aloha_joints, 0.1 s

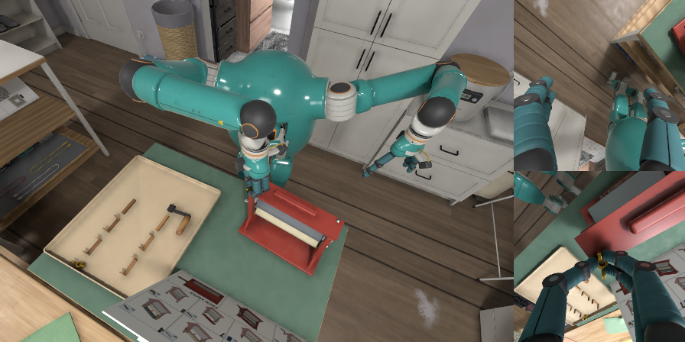R joints 137 40 -82 88 119 -93 36, 437 23 235, 0 0 -100, 74 67 0, 4, tips 0 -10 144, 12 10 145, -12 13 146. L joints 113 137 -73 136 -62 98 -38, 240 420 182, 0 0 -100, 42 -91 0, 126, tips 0 75 145, 12 -74 147, -12 -74 147. Torso joints 426. Base. Camera 777 82 782, -58 -9 -81, -21 98 5
[1.980, 2.389, -1.281, 2.374, -1.078, 1.709, -0.666, 1.00, 0.000, 0.075, 0.145, 0.012, -0.074, 0.147, -0.012, -0.074, 0.147, 2.388, 0.704, -1.426, 1.544, 2.079, -1.622, 0.631, 0.03, 0.000, -0.010, 0.144, 0.012, 0.010, 0.145, -0.012, 0.013, 0.146, 0.426, 0.000, 0.000, 0.000]

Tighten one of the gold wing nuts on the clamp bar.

[1.982, 2.389, -1.277, 2.373, -1.075, 1.712, -0.665, 1.00, 0.000, 0.075, 0.145, 0.012, -0.074, 0.147, -0.012, -0.074, 0.147, 2.418, 0.709, -1.464, 1.540, 2.106, -1.602, 0.876, 0.00, 0.000, 0.018, 0.127, 0.012, -0.009, 0.136, -0.012, -0.010, 0.134, 0.425, 0.000, 0.000, 0.000]
